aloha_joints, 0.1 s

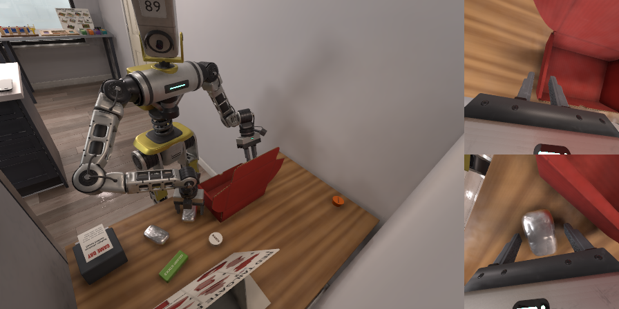R joints 41 43 -71 107 57 -83 -71, 356 -165 820, -5 5 -100, 77 64 0, 86. L joints 10 25 -21 128 22 -100 25, 406 177 932, 42 -10 -90, -16 -99 3, 30. Torso joints 484. Base. Camera 806 -519 1567, -47 63 -61, 76 65 8
[0.174, 0.435, -0.358, 2.230, 0.388, -1.747, 0.432, 0.27, 0.724, 0.757, -1.241, 1.864, 0.987, -1.449, -1.238, 0.78, 0.484, 0.000, 0.000, 0.000]

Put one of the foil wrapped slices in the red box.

[0.173, 0.435, -0.358, 2.229, 0.388, -1.747, 0.432, 0.27, 0.715, 0.751, -1.247, 1.852, 0.975, -1.435, -1.239, 0.78, 0.484, 0.000, 0.000, 0.000]
